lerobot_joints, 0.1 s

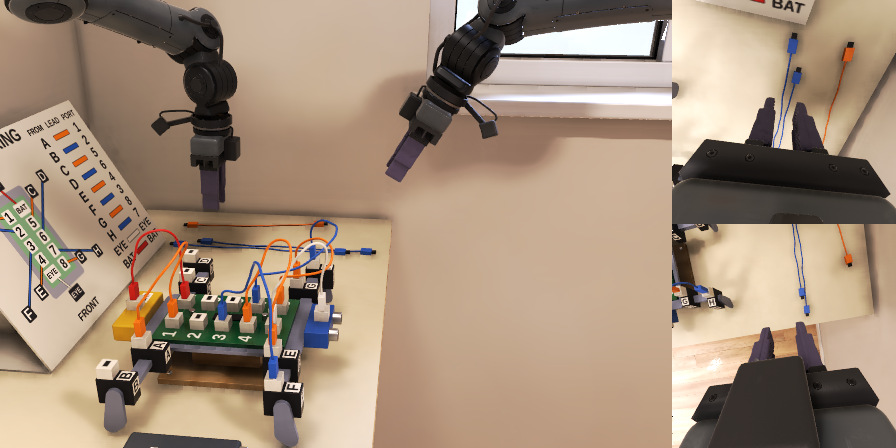R joints 58 25 -87 100 -54 -18 60, 386 57 182, 0 50 -87, 100 0 0, 32. L joints 42 54 -65 85 -72 -27 21, 432 382 97, 0 5 -100, 100 0 0, 26. Torso joints 608. Base. Camera -631 37 504, 92 11 -38, 12 -99 0
{"right_j1.pos": 57.9, "right_j2.pos": 24.8, "right_j3.pos": -87.0, "right_j4.pos": 100.3, "right_j5.pos": -53.8, "right_j6.pos": -18.3, "right_j7.pos": 60.3, "right_grip.pos": 34, "left_j1.pos": 41.7, "left_j2.pos": 54.2, "left_j3.pos": -64.8, "left_j4.pos": 85.1, "left_j5.pos": -71.6, "left_j6.pos": -26.8, "left_j7.pos": 20.6, "left_grip.pos": 28, "t1.pos": 608.3, "forward.pos": 0.0, "left.pos": 0.0, "turn_left.pos": 0.0}

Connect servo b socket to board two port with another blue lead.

{"right_j1.pos": 57.3, "right_j2.pos": 24.8, "right_j3.pos": -87.4, "right_j4.pos": 99.3, "right_j5.pos": -52.9, "right_j6.pos": -18.4, "right_j7.pos": 59.1, "right_grip.pos": 34, "left_j1.pos": 42.7, "left_j2.pos": 52.6, "left_j3.pos": -66.5, "left_j4.pos": 84.0, "left_j5.pos": -73.6, "left_j6.pos": -32.1, "left_j7.pos": 22.6, "left_grip.pos": 38, "t1.pos": 608.3, "forward.pos": -0.2, "left.pos": 0.0, "turn_left.pos": 0.0}
